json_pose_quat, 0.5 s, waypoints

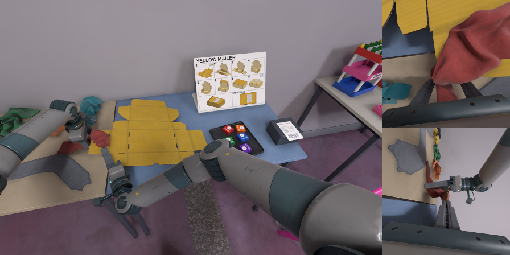R 646 237 891, 92 39 0, 8 -17 98, 3. L 786 336 805, 19 0 -98, -98 -1 -19, 70. Base. Camera 135 -14 1512, 67 -15 -73, -21 -98 0
{"right": {"position": [0.646, 0.237, 0.891], "rotation": [0.330, 0.445, 0.551, 0.624], "gripper": 0.003}, "left": {"position": [0.786, 0.336, 0.805], "rotation": [0.067, -0.709, 0.699, -0.067], "gripper": 0.070}, "base": [0.000, 0.000, 0.000]}

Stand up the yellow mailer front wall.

{"right": {"rotation": [0.331, 0.444, 0.551, 0.624], "gripper": 0.000}, "left": {"position": [0.785, 0.336, 0.805], "rotation": [0.070, -0.709, 0.699, -0.065], "gripper": 0.045}}
